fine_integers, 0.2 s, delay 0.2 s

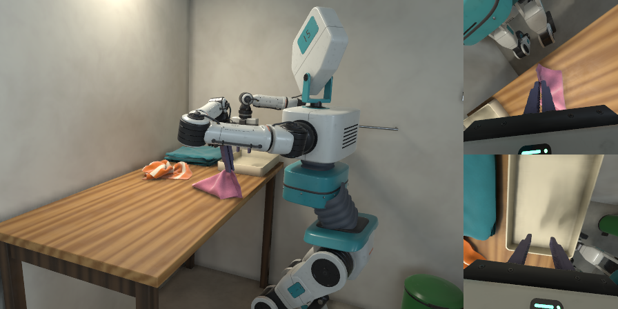R 517 -231 908, 0 0 -100, -98 -22 0, 49. L 349 138 919, -7 -25 -97, 24 93 -26, 6. Base. Camera -400 1242 1290, 54 -81 -23, -82 -56 4
51696,-23056,90758,-24536,19595,2,4898,34866,13760,91898,-3911,-30532,4063,566,0,0,0

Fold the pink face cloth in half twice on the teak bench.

51700,-23052,90757,-24542,19599,-5,4898,34458,15642,89946,-4105,-30134,5567,712,3,2,0
